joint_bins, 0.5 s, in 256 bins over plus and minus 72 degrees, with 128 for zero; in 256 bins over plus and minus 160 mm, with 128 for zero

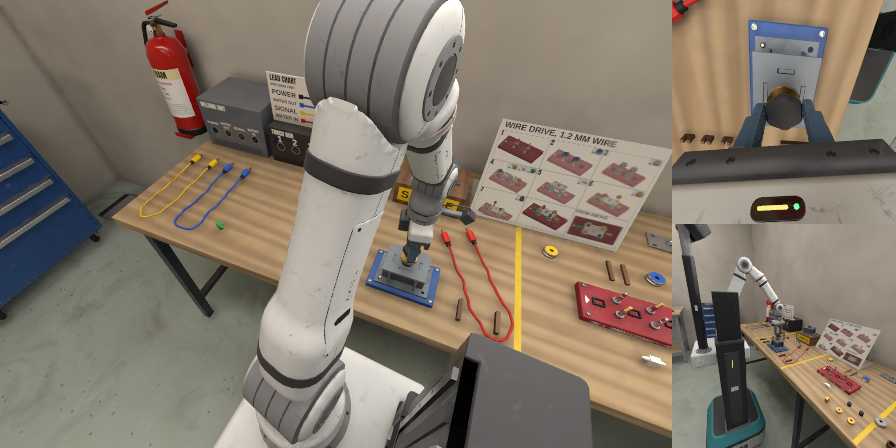R joints 100 17 126 -1 37 66, -13 -399 133, -1 0 -100, -24 97 0, 42. Torso joints 490. Base. Head -64 48. Camera -42 79 720, 30 -60 -75, -90 -44 0

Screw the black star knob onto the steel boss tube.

128 128 128 128 127 234 73 128 128 128 128 128 128
